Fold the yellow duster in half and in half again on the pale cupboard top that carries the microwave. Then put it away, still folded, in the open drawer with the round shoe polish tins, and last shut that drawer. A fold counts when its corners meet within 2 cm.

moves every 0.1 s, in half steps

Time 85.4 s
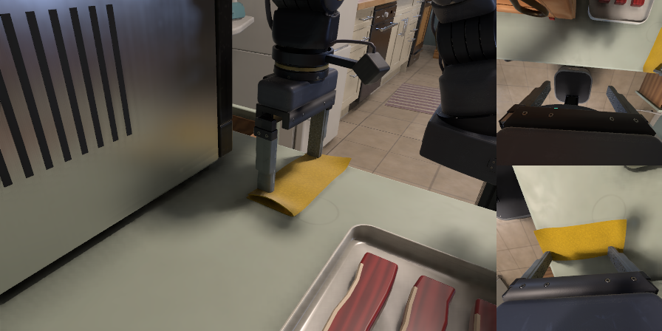C529 R517562356500600499438500422110e557464412 L588522330500600500417500556110e663452348

R503488500
R506472498501498502490
R524446482501492502490
R541434468500486500480
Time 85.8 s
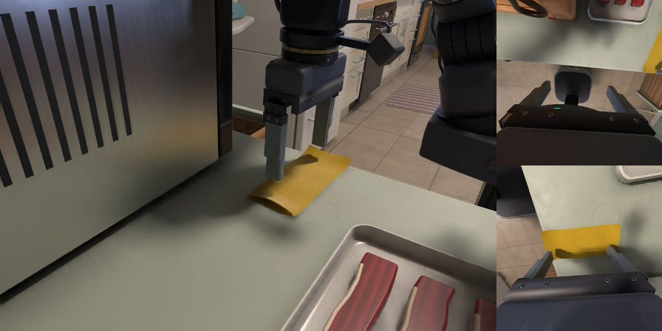C529 R520554354500600500440500420100e559462412 L588522330500600500417500556110e663452348

R533452474
R515482489500496500500
hold
hold
hold
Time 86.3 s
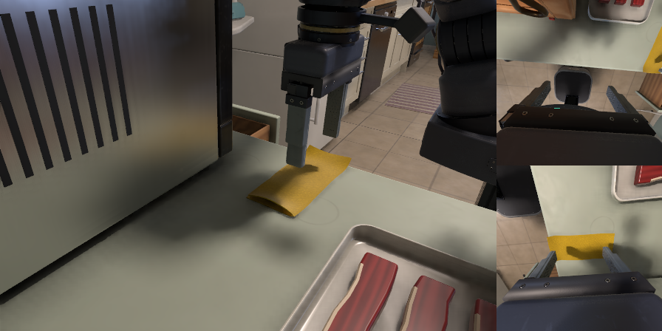C529 R522551351500600500443500418090e561461412 L588522330500600500417500556110e663452348

hold
R511520487500502500486
R518542474500504500500
R516548478500504500500
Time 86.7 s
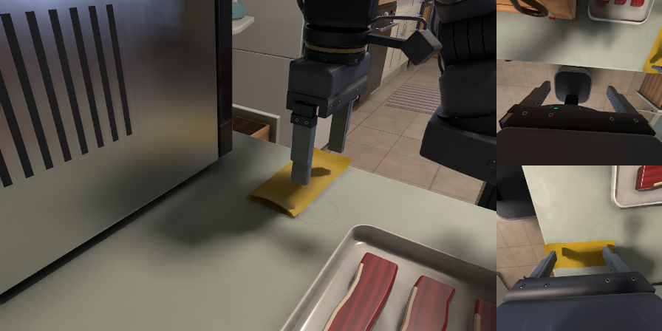C529 R524556348500600500442500419090e560462410 L588522330500600500417500556110e663452348

R507536492
R503522500
R504514502
R503510500
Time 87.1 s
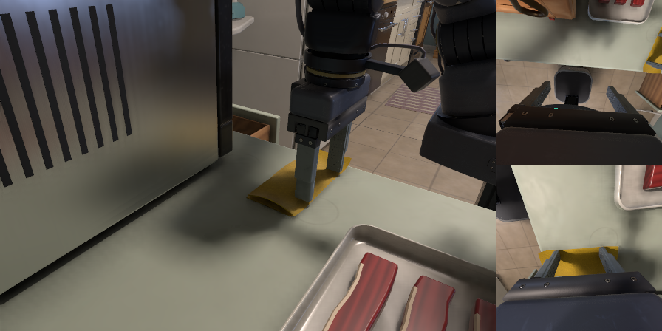C529 R525561347500600500441500419076e559464407 L588522330500600500417500556110e663452348

R503510500
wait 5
R501502502500500500495
hold
hold
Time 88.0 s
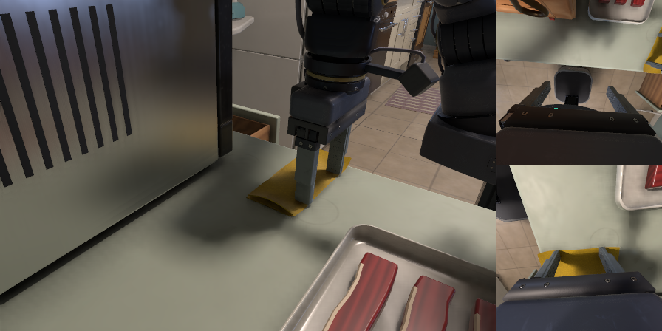C529 R525562347500600500441500419076e558464407 L588522330500600500417500556110e663452348

hold
hold
hold
R503502500500500500494
